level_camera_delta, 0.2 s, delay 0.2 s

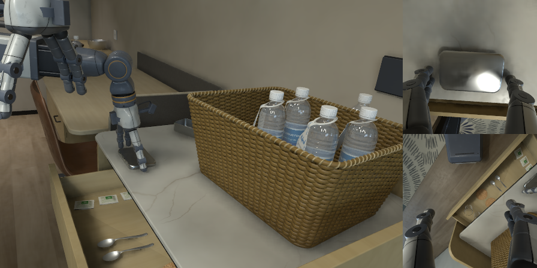R -220 136 460, 0 100 0, 26 0 97, 126, tips 0 -75 146, 12 74 147, -12 74 147. L -154 383 797, 13 99 11, 51 3 -86, 126, tips 0 75 145, 12 -74 146, -12 -74 147. Camera 1300, 3 36 93, 100 -9 0

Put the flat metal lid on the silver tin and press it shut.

L500502500500500500499t500499500i500501500m500500500
